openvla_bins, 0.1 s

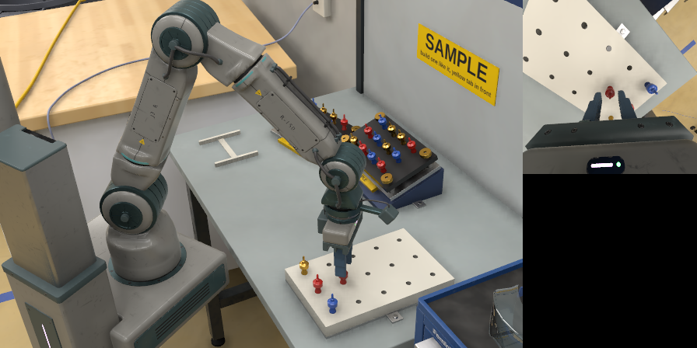R 157 173 1355, 7 83 56, -36 54 -76, 29. Base. Camera 1782, -7 -83 -55

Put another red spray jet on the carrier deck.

129 133 131 128 128 128 68 128 128 128
